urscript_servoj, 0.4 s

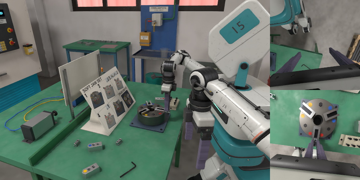R joints 117 59 -97 127 111 -95 90, 336 -225 107, 0 0 -100, -38 -93 0, 13. L joints 132 59 -93 114 125 -110 61, 330 260 228, 0 0 -100, 0 100 0, 128. Torso joints 280. Base. Camera 528 770 697, 0 -91 -42, -100 2 -2
servoj([2.0499, 1.0242, -1.6953, 2.2162, 1.9445, -1.6499, 1.5776]) # right
rq_move(229) # right
servoj([2.3101, 1.0263, -1.6259, 1.9959, 2.1812, -1.9213, 1.0699]) # left
rq_move(0) # left
set_torso([0.280])
set_base([0.000, 0.000, 0.0000])

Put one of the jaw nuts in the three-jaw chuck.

servoj([2.0160, 1.0132, -1.7024, 2.0949, 1.9021, -1.6679, 1.4695]) # right
rq_move(255) # right
